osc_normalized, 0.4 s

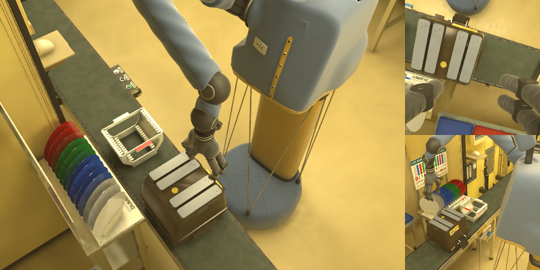R 638 106 527, -1 1 -100, -4 100 1, 76, tips 0 -52 177, 15 47 178, -15 47 178. Base. Camera 1188 581 1811, -41 -36 -84, -68 73 2

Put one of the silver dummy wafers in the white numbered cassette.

[0.435, -0.486, -0.288, 0.005, -0.005, 0.017, -0.05, 0.000, -0.044, 0.006, 0.000, 0.043, 0.007, 0.000, 0.043, 0.006, 0.000, 0.000, 0.000]
